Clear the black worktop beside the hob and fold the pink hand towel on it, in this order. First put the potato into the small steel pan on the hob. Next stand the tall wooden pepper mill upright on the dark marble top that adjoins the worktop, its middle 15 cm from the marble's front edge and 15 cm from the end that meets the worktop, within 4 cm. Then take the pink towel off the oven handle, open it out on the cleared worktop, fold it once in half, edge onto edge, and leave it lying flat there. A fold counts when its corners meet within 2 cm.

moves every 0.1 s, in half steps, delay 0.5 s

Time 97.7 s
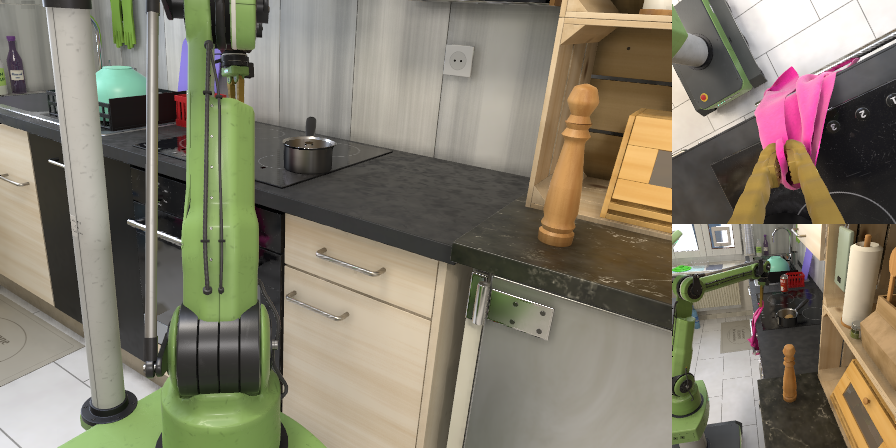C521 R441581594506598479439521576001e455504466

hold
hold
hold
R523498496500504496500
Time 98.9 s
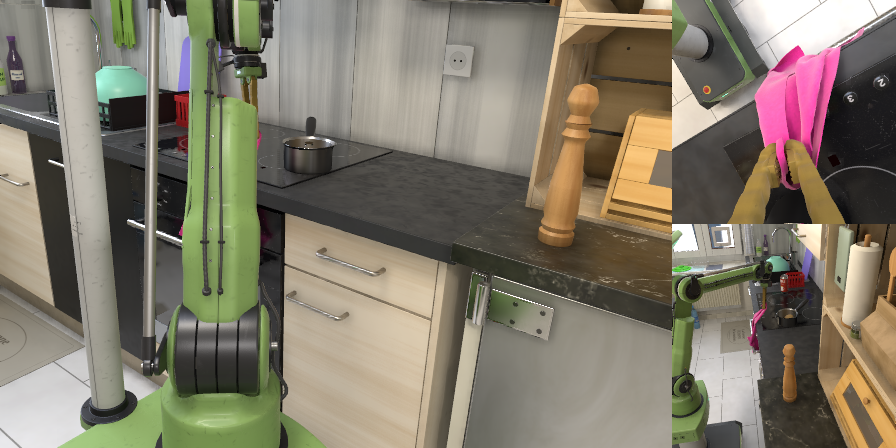C521 R456581593511598481444522580001e458502461

R623496481508510481500
R621498479506508481500
R621500479504506482500
R621506477500496486500
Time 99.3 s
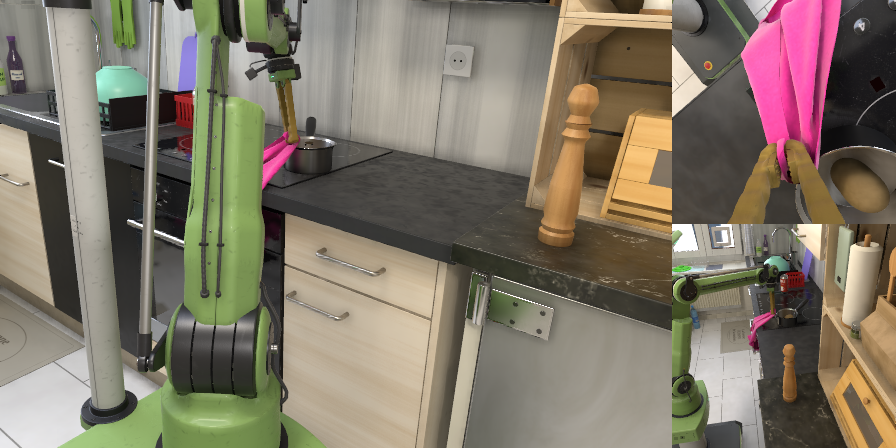C521 R482581590521597486454523586001e462500455

R618512472493484491500
R612518466484468496500
R609524463478456502500
R601530461471446505500
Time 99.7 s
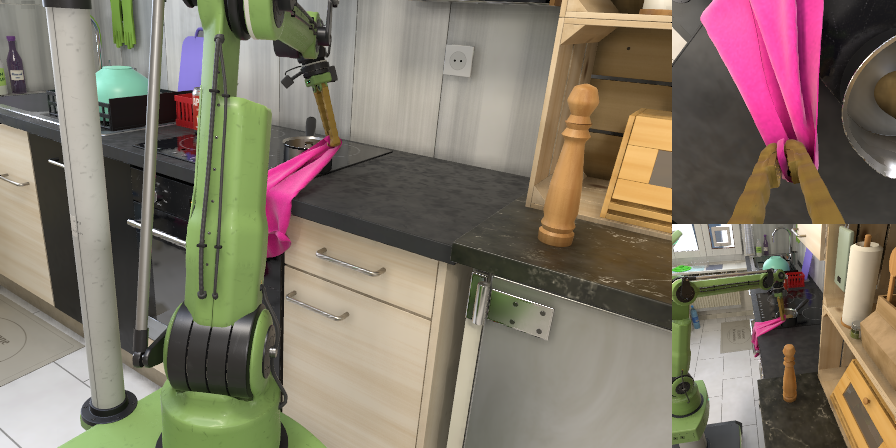C521 R508581586531594488462524590001e466499452

R593532460467440509500
R585532461465438510500
R583534461464438512500
R582534463464438512500
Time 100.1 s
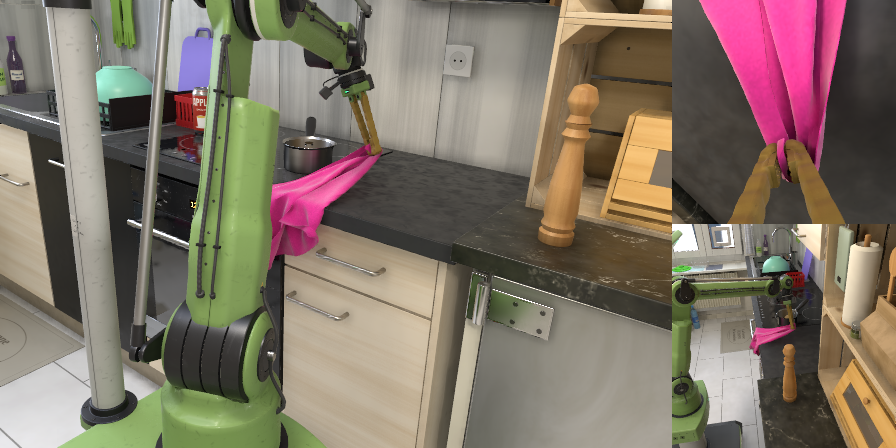C521 R532586580536592487446532577001e470499451

R581532460467440511500
R570528465471446509500
R560522470475454509500
R545516479479464506500
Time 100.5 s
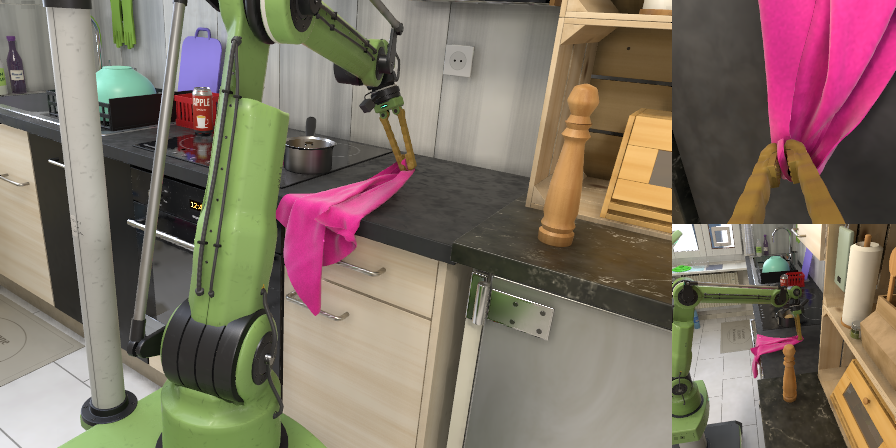C521 R551593573536591480417541537001e475501454

R530508485486476502500
R513502491494488501500
R504500496498496500500
hold
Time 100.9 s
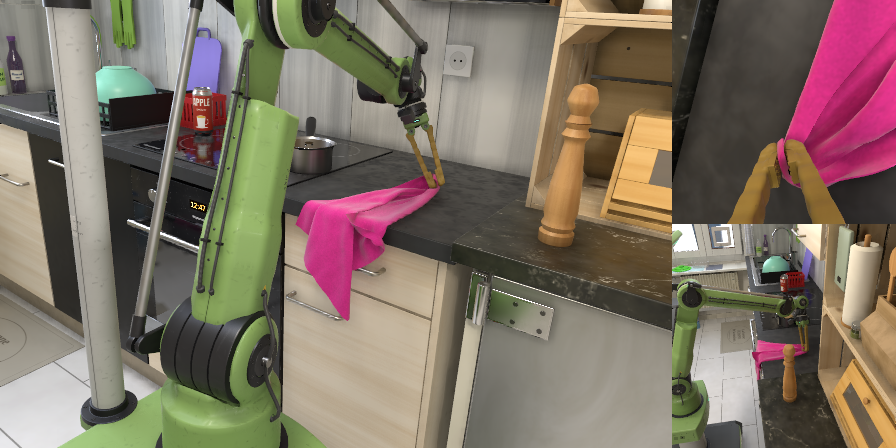C521 R567600566538589475408538494001e480502457

hold
hold
hold
hold
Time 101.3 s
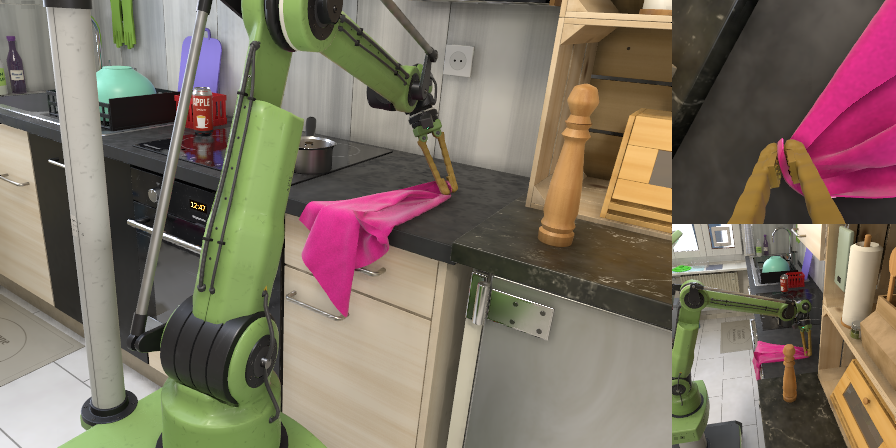C521 R571601564540588474409536481001e481503458

hold
hold
hold
hold
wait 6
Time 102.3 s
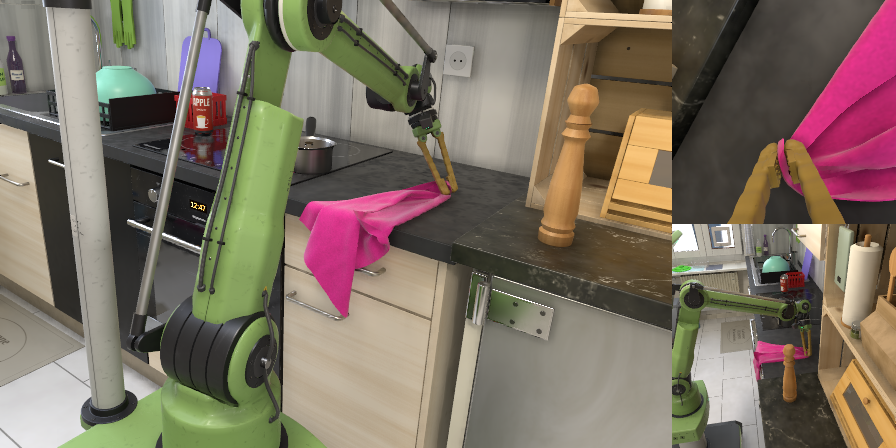C521 R571601564540588474409536481001e481503458

hold
hold
hold
hold
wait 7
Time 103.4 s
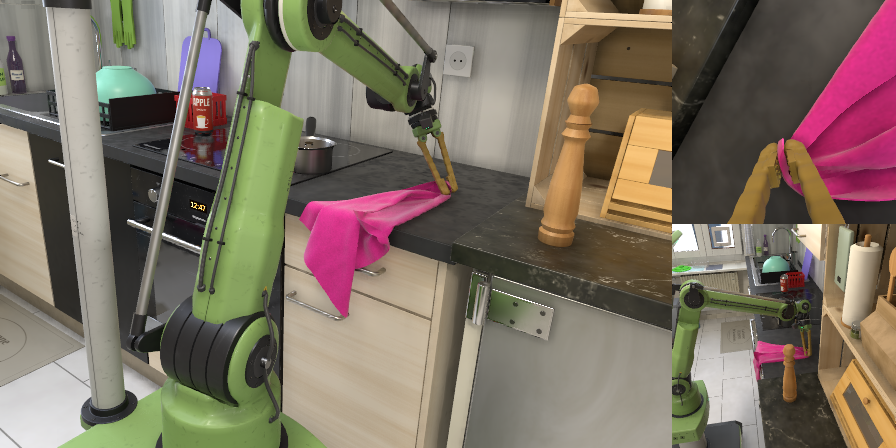C521 R571601564540588474409536481001e481503458

hold
hold
hold
hold
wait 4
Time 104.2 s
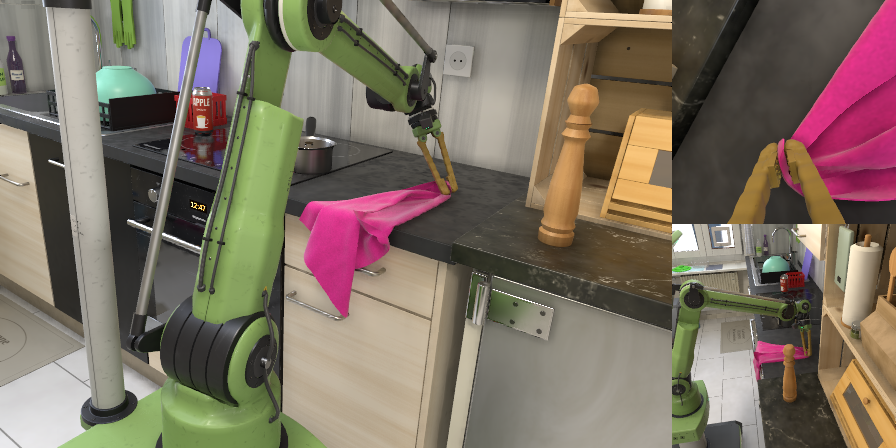C521 R571601564540588474409536481001e481503458

hold
hold
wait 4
R500494498
R501478490504496498500
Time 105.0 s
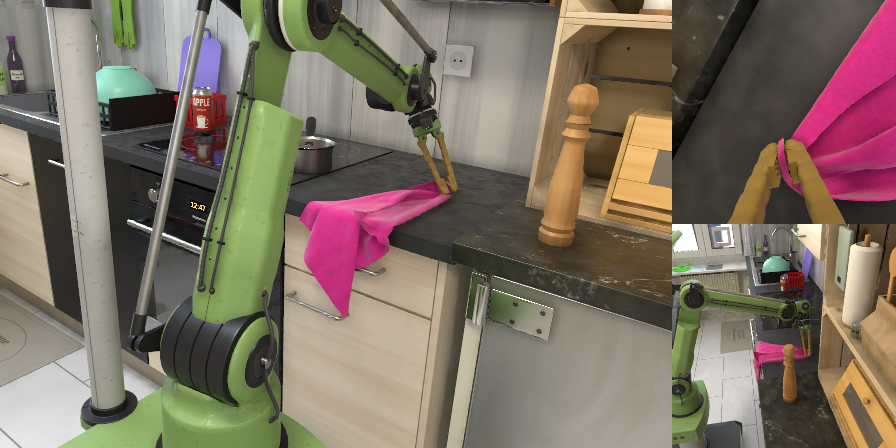C521 R571601564540588474409536481001e481503458

R504456478507494495500
R506434466509490491500
R510422463511486487500
R509414457513486487500
R511414457513486487500
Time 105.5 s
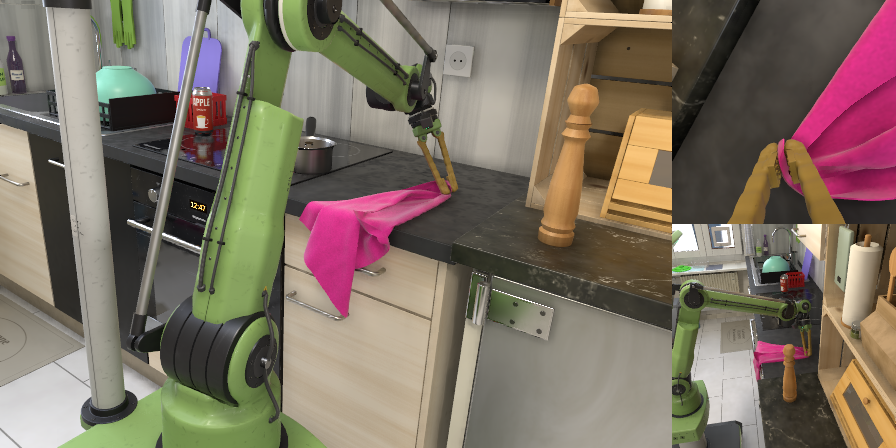C521 R572600564541588475409537480001e481502456

R510414459513486487500
R508412459514484485500
R510414459514486485500
R510414459511486487500
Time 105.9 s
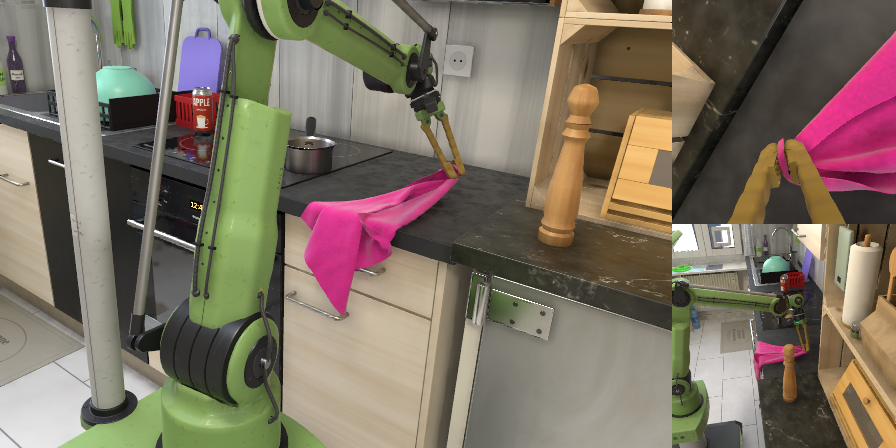C521 R573585557548586486414544476001e473497441

R510414459511486487500
R508414459514486485500
R508414459514486485500
R508414461514486485500
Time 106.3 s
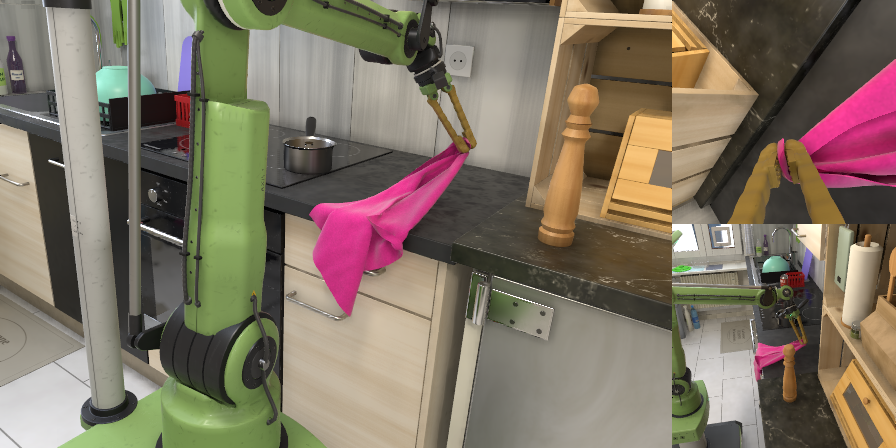C521 R576567548556583500421554472001e464495424

R506414460513484487500
R498418466513484487500
R473448487515484490500
R450486513513484493500
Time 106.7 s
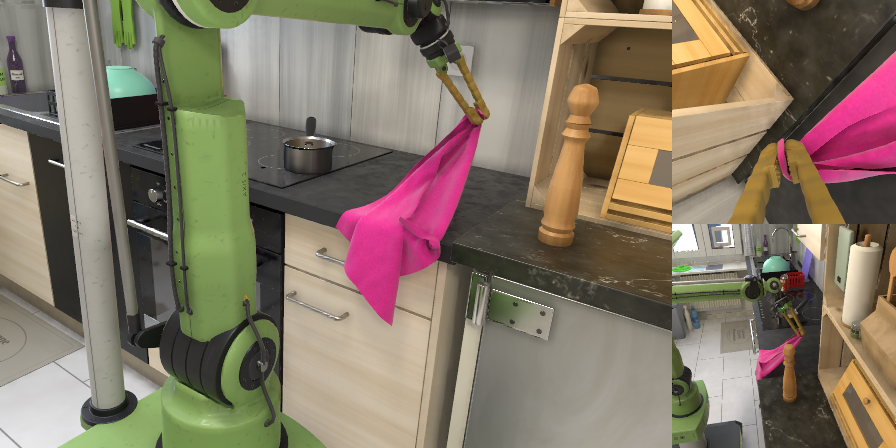C521 R578549540562577513428563470001e455495410

R440524534508490501500
R441548544504494504500
R443560548501496506500
R443558544501498508500
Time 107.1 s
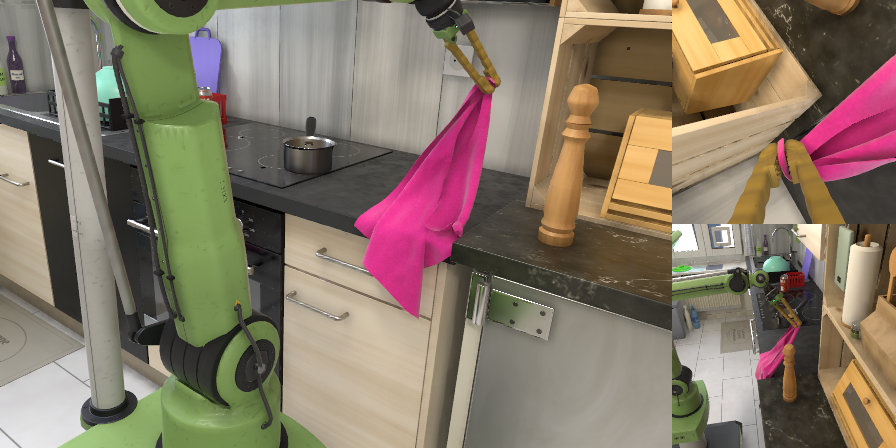C521 R577534534565570528437571469001e446497400

R445558546501498510500
R445560546501496510500
R443560546501496508500
R443560546501498508500
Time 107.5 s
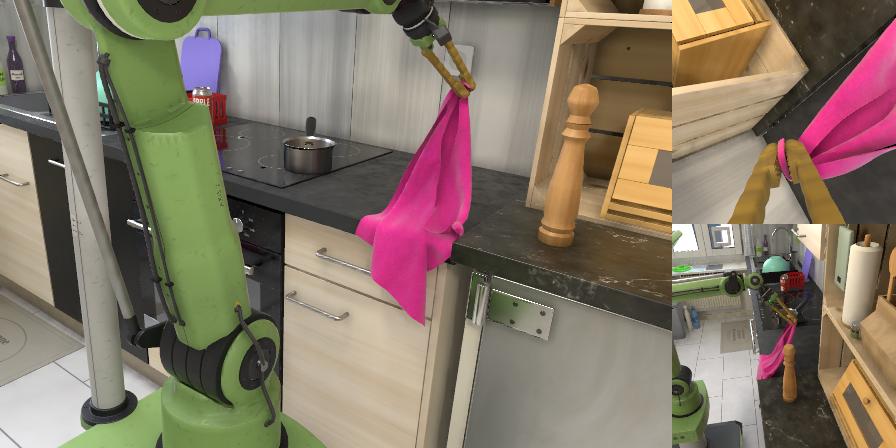C521 R565542542563570534437571468001e447498396

R443558546499498510500
R445558546499496510500
R445558546501496510500
R443558544501498510500
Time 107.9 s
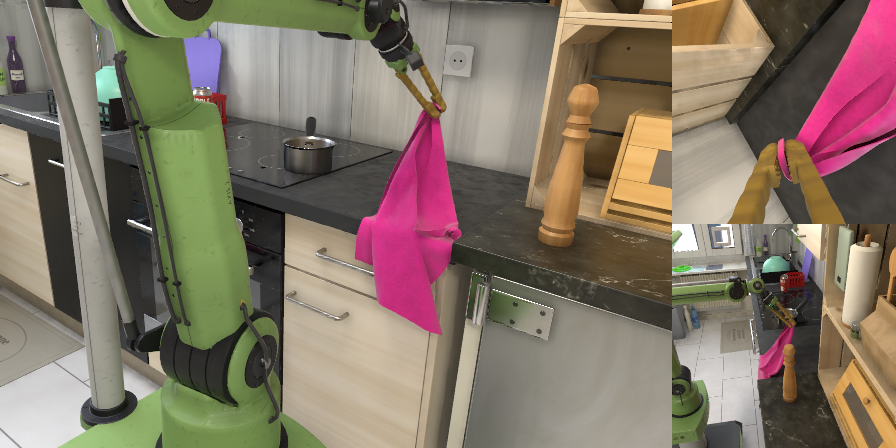C521 R554555552558573535434568468001e451497398

R445558546501498508500
R445558546499496508500
R445558546499496510500
R447560547497496510500
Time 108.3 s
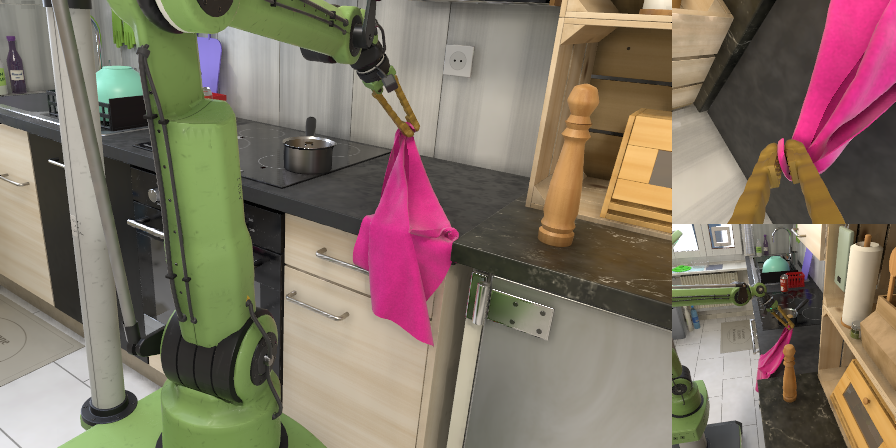C521 R542568562554577536431564467001e455496404

R455562541487488505500
R468564537474478499500
R494556521460468494500
R516540504449460488500
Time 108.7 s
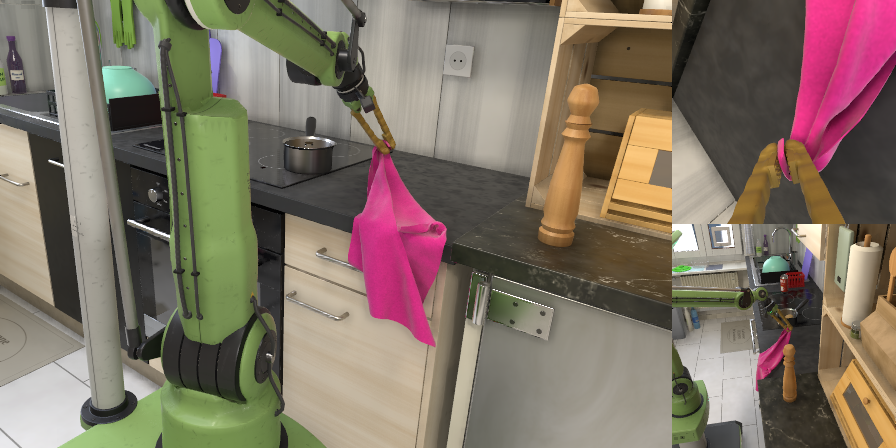C521 R530581572549579536428560465001e459495412

R535526490445458486500
R544516485443460484500
R551510479444460480500
R553506478446458480500
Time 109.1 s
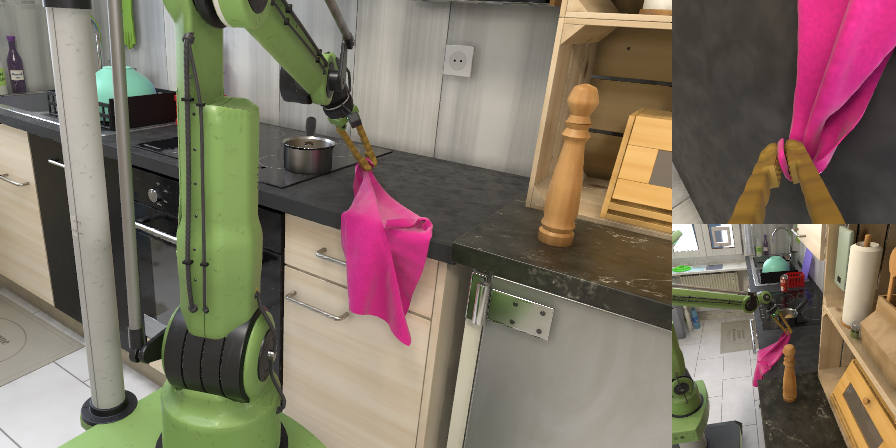C521 R524595580546584529435554446001e463495426

R555504476446458480500
R557502476444460480500
R555502476444460478500
R555500476446460478500
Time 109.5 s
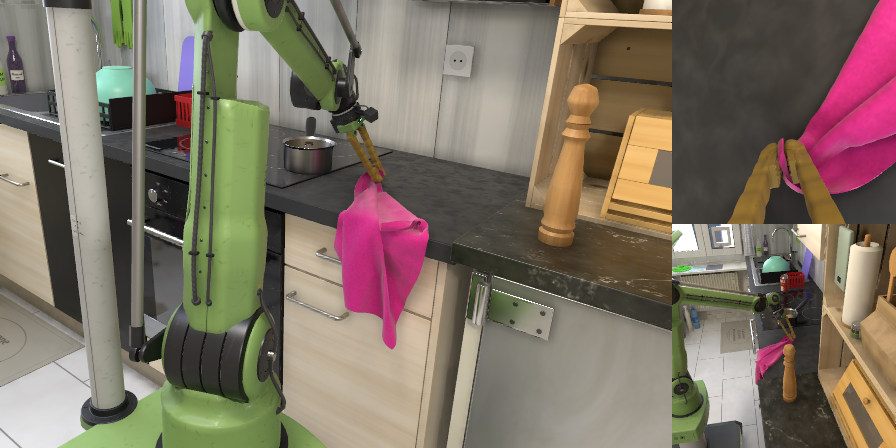C521 R533599577551585509463532413001e466497439

R551500477452462481500
R544500483458468483500
R532498487467476486500
R519498492479484492500
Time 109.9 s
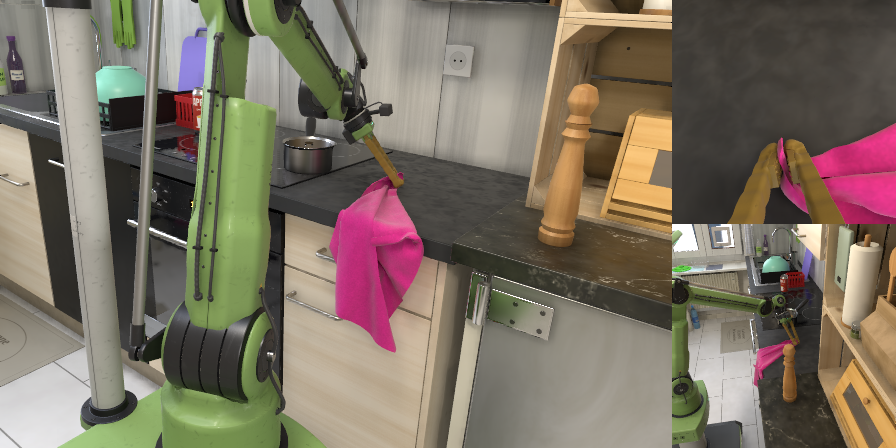C521 R545601573563577494494497400001e469498447

R509498493488492495500
R502498496
hold
hold
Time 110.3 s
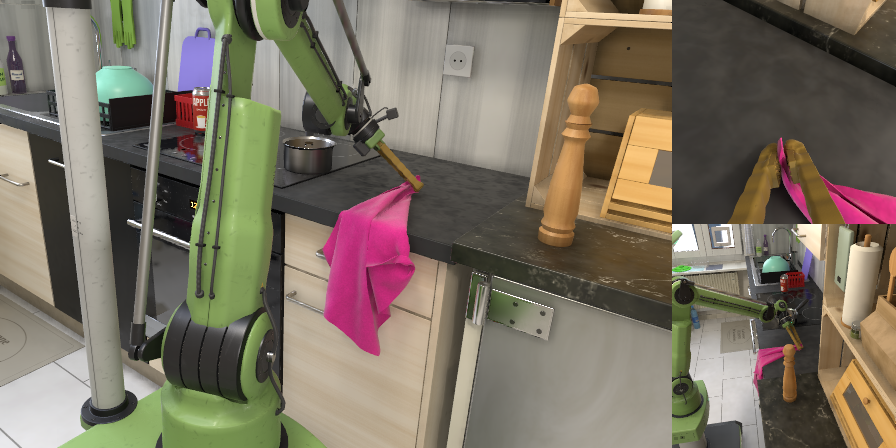C521 R555601569575566489515467407001e470499451

hold
hold
hold
hold
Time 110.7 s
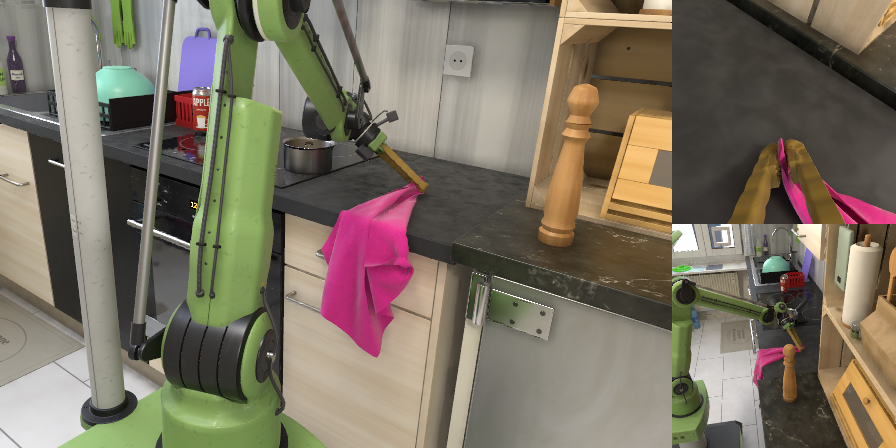C521 R556601569576563488517462409001e470500452

hold
hold
hold
hold
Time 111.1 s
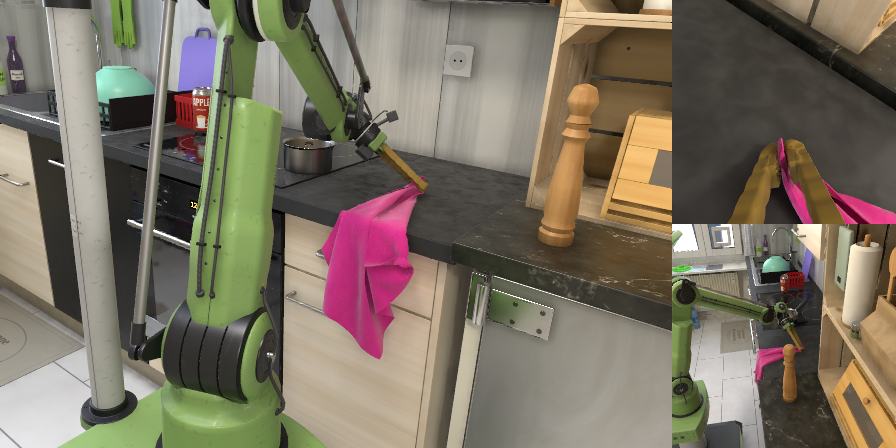C521 R556601569576563488517462409001e470500452

hold
hold
hold
hold
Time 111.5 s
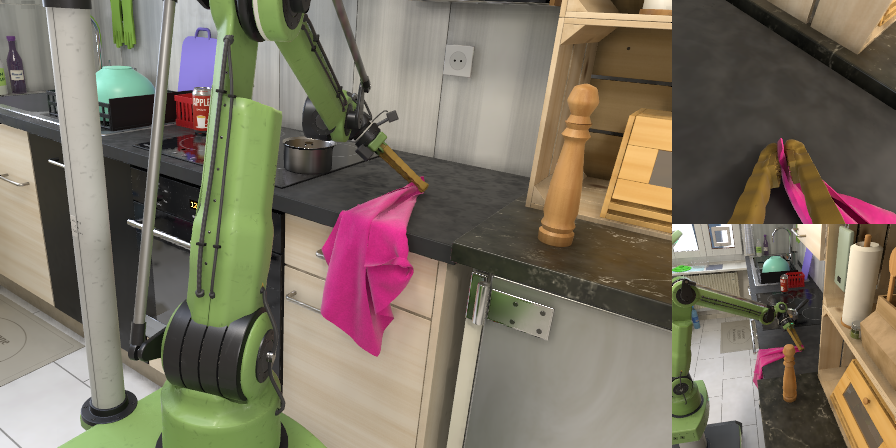C521 R556601569576563488517462409001e470500452

hold
hold
hold
hold
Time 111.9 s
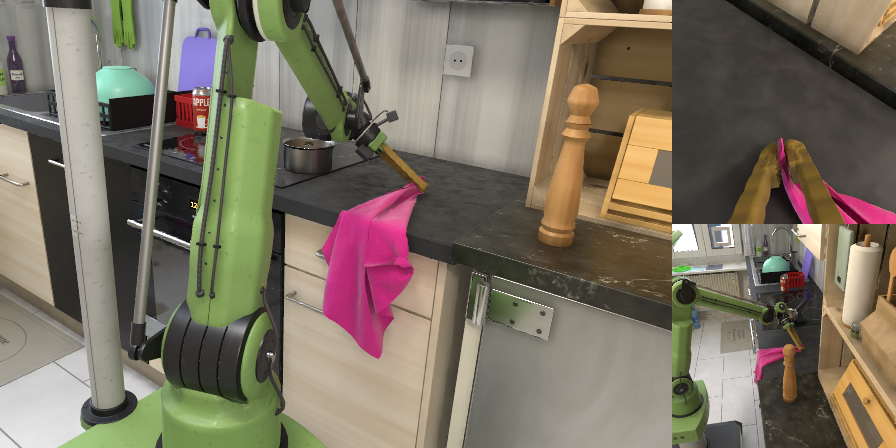C521 R556601569576563488517462409001e470500452

hold
hold
hold
hold
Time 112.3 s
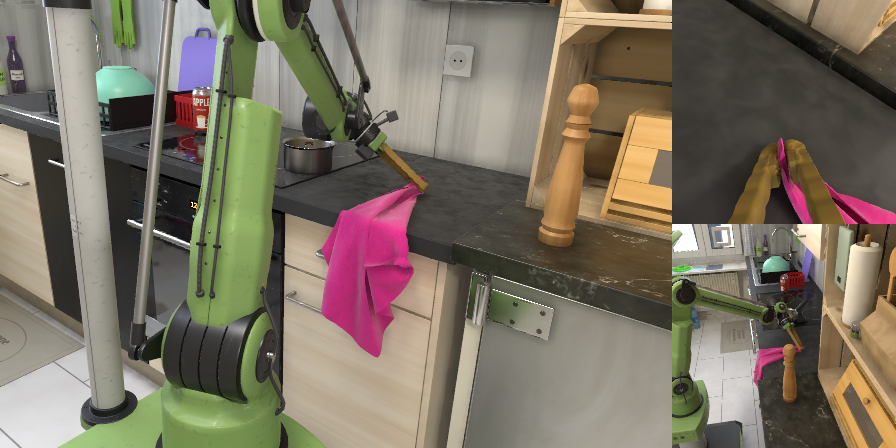C521 R556601569576563488517462409001e470500452

hold
hold
hold
hold
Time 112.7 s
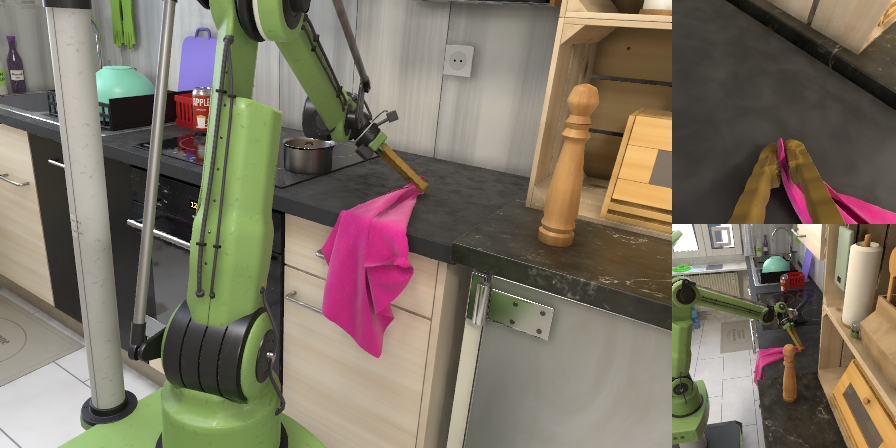C521 R556601569576563488517462409001e470500452

hold
hold
hold
hold
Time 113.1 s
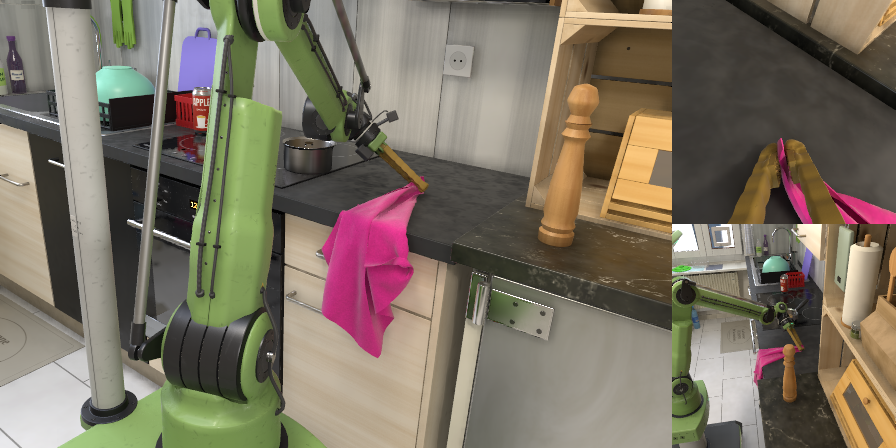C521 R556601569576563488517462409001e470500452

hold
hold
hold
hold
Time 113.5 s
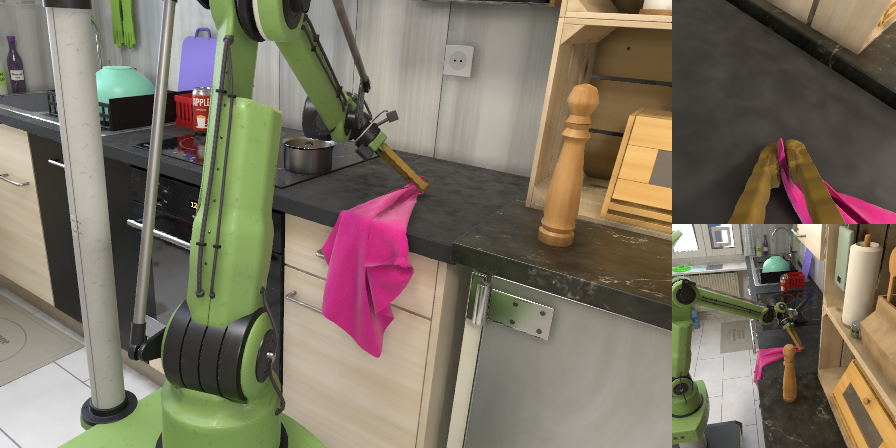C521 R556601569576563488517462409001e470500452

hold
hold
hold
hold
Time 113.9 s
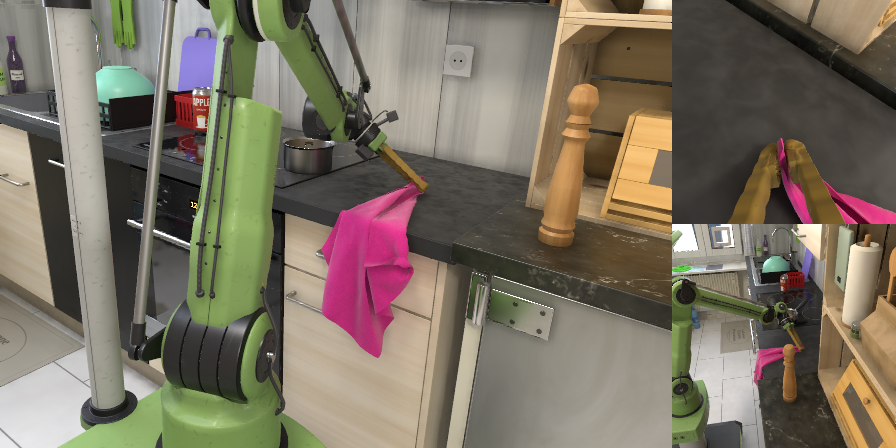C521 R556601569576563488517462409001e470500452

hold
hold
hold
hold
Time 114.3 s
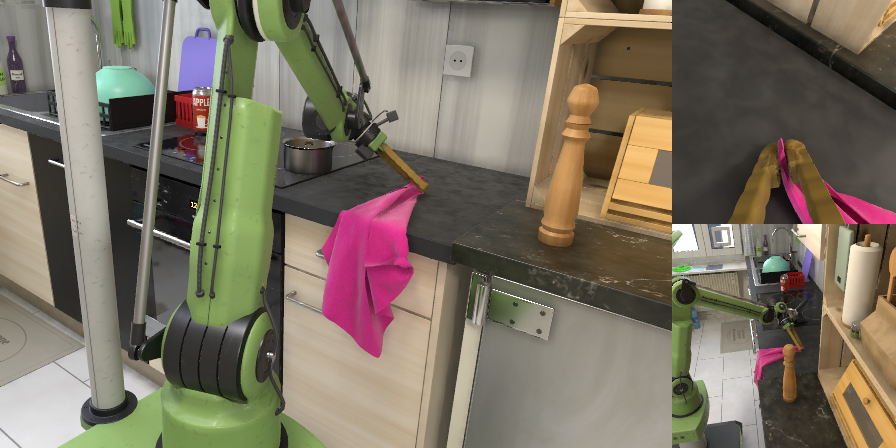C521 R556601569576563488517462409001e470500452

hold
hold
hold
R520498498506500501500
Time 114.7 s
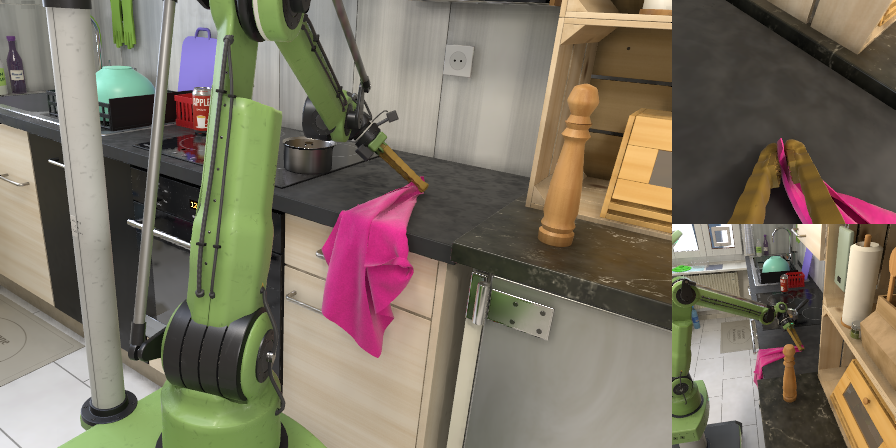C521 R556601569576563488517462409001e470500452

R547498497512502503500
R571498494518504504500
R583498495522502502500
R589498493524502503500
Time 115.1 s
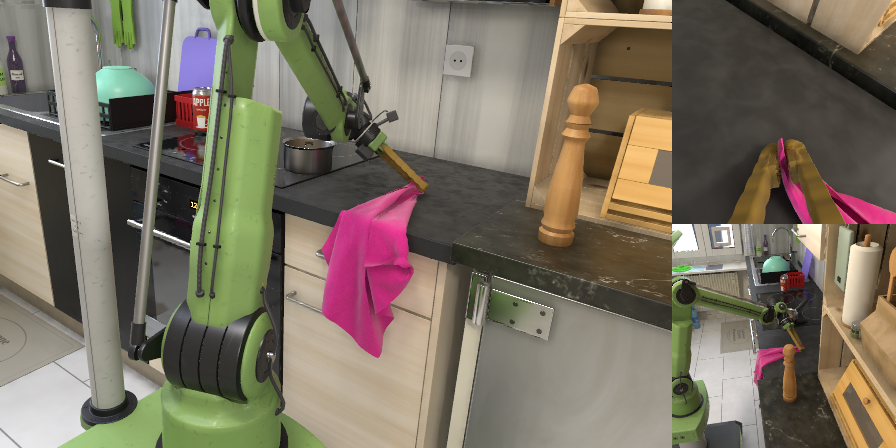C521 R556601569576563488517462409001e470500452

R591496498524504503500
R590496508526504503500
R589498518526504505500
R583498529528506505500
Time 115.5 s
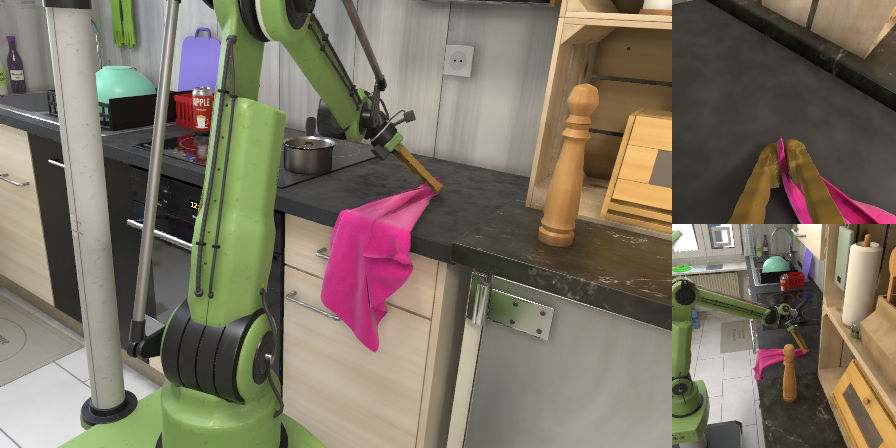C521 R570602569574566494516473405001e473500451

R580500543530506505500
R570500556530506505500
R566502563528506505500
R557502572527506507500
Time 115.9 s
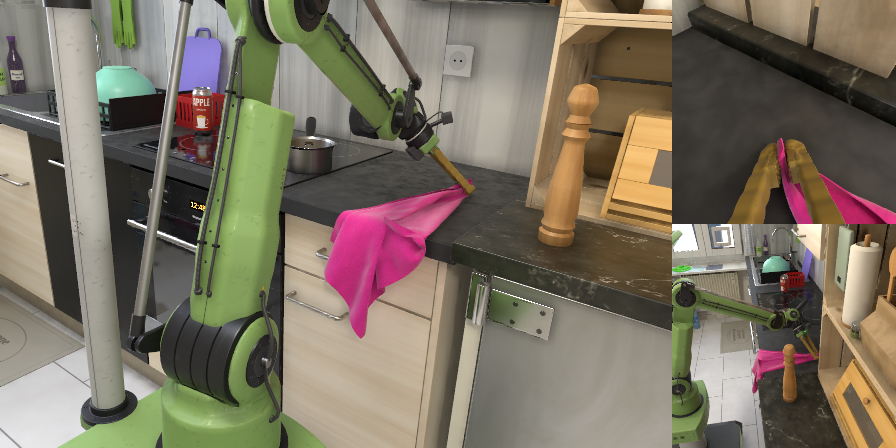C521 R589602571572570503514490401001e479500452

R554500576527506507500
R550500578529506507500
R550502576527506507500
R548502574527506507500
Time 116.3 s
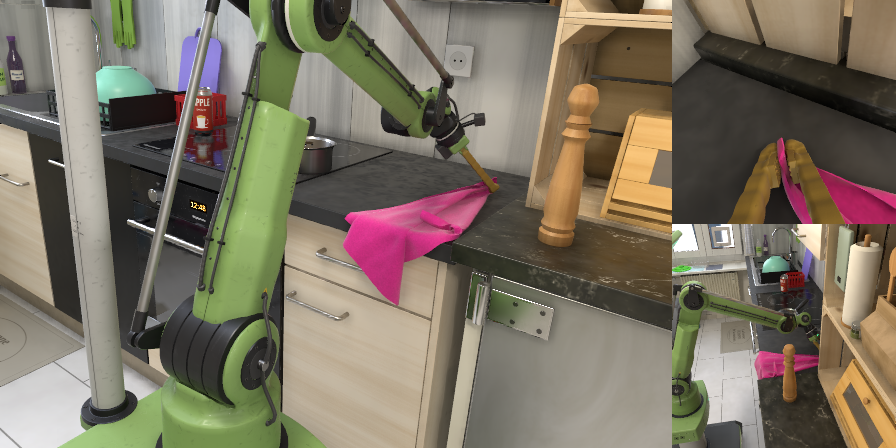C521 R604602582568572513508510401001e487504459

R547502571526506505500
R536504556520504504500
R526504539514502503500
R514504520508500501500
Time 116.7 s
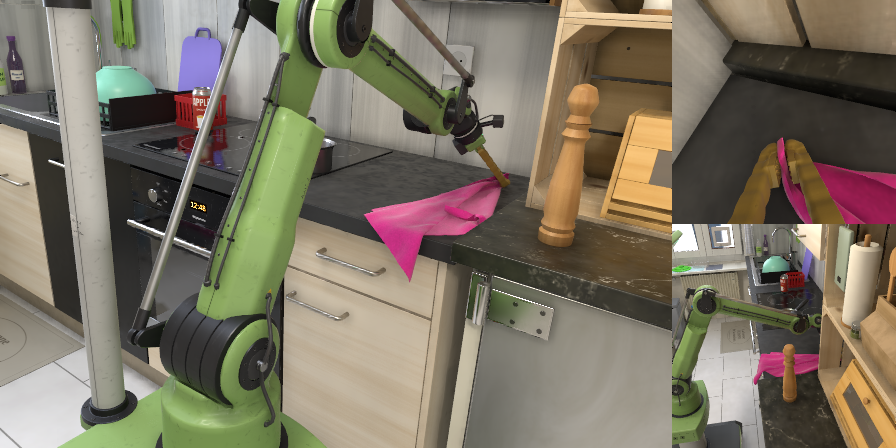C521 R615603598564573524502530404001e495510469

hold
hold
R498504500502500500500
hold
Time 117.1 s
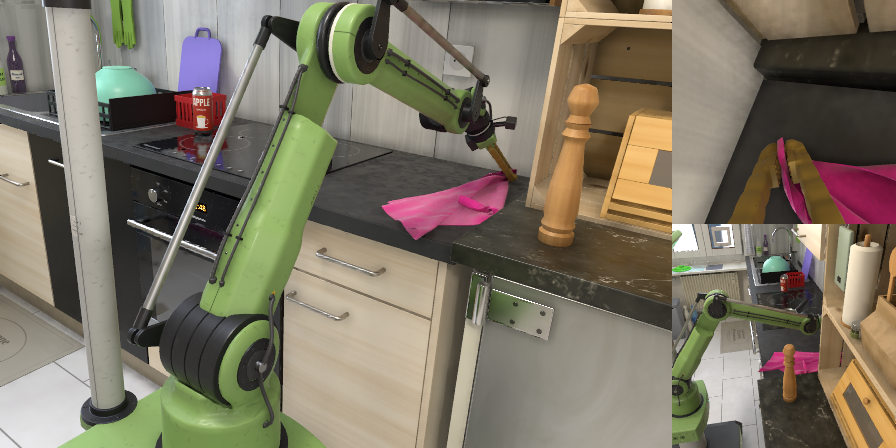C521 R623603611562572531497542409001e501516476

hold
hold
hold
hold
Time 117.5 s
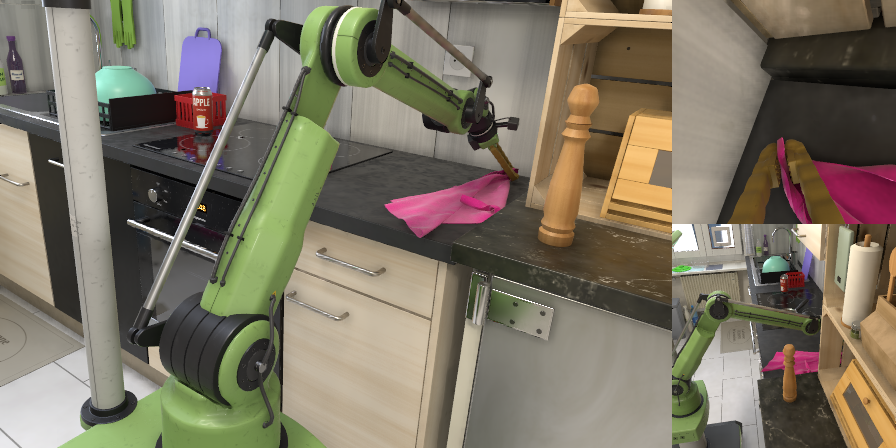C521 R623603611562571532497544410001e502516476

hold
hold
hold
hold
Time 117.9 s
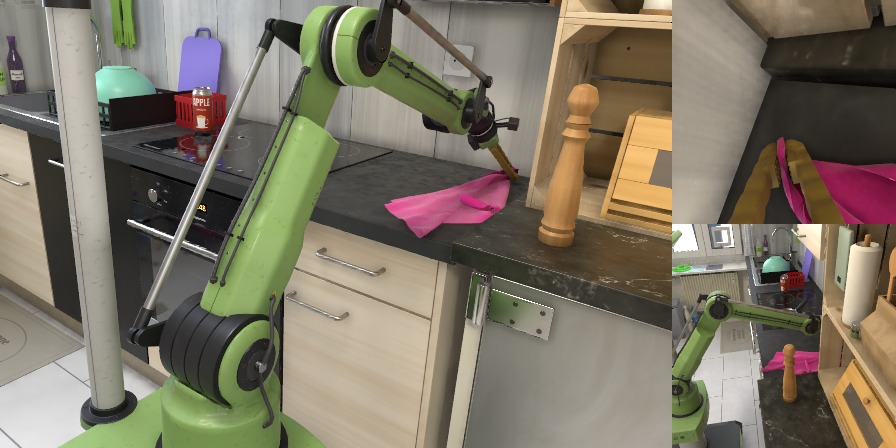C521 R623603611562571533497544410001e502516476

hold
hold
hold
hold
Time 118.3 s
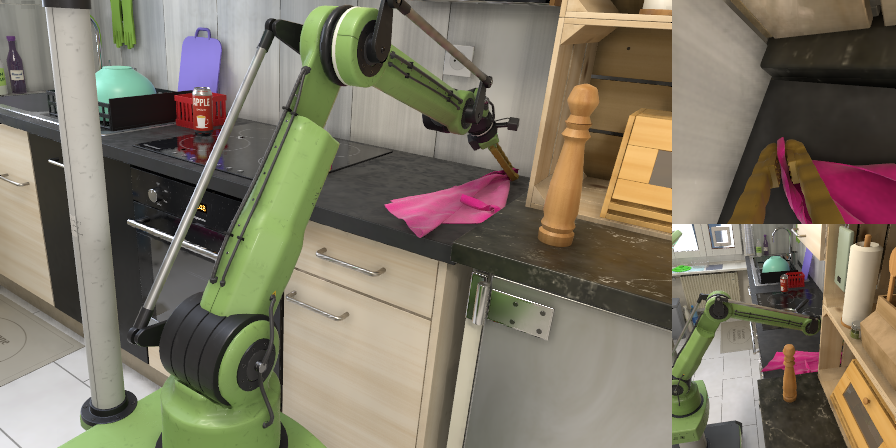C521 R623603611562571533497544410001e502516476

hold
hold
hold
hold
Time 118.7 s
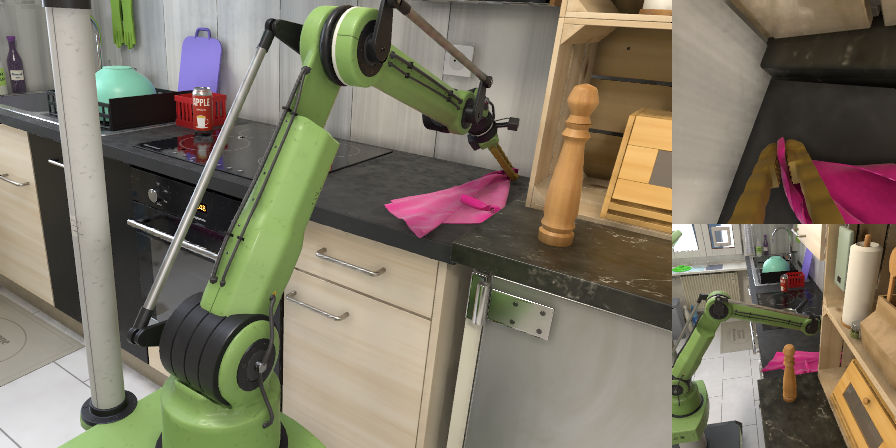C521 R623603611562571533497544410001e502516476

hold
hold
hold
hold
